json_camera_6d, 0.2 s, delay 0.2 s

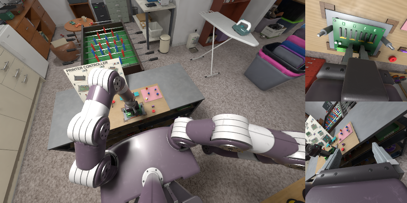R 222 123 694, -32 -51 80, 89 11 43, 94. L -150 87 826, 0 51 86, 94 -30 18, 22. Base. Camera 805, 0 -51 -86
{"right": {"position": [0.222, 0.123, 0.694], "rotation": [0.311, -0.854, -0.417, 0.894, 0.114, 0.433], "gripper": 0.094}, "left": {"position": [-0.150, 0.087, 0.826], "rotation": [-0.344, -0.807, 0.480, 0.939, -0.295, 0.176], "gripper": 0.022}, "base": [0.000, 0.000, 0.000]}

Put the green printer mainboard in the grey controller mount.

{"right": {"position": [0.222, 0.123, 0.694], "rotation": [0.310, -0.854, -0.417, 0.894, 0.114, 0.432], "gripper": 0.094}, "left": {"position": [-0.150, 0.091, 0.833], "rotation": [-0.344, -0.807, 0.480, 0.939, -0.295, 0.176], "gripper": 0.000}, "base": [0.000, 0.000, 0.000]}
